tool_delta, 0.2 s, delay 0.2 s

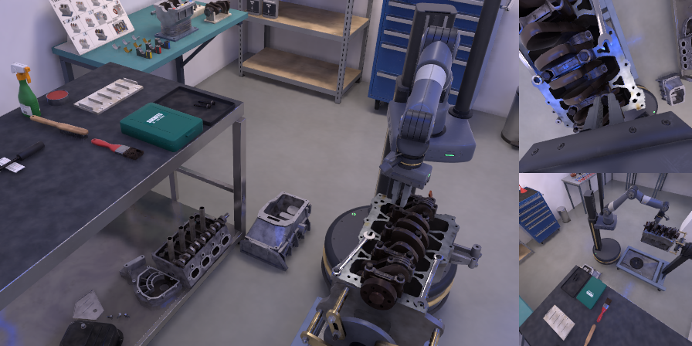R 377 837 1021, 0 100 0, -81 0 59, 13. Base. Camera 1864, 1 60 80, 100 -2 0

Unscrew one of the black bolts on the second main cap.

R501501500500500499514 B500500500
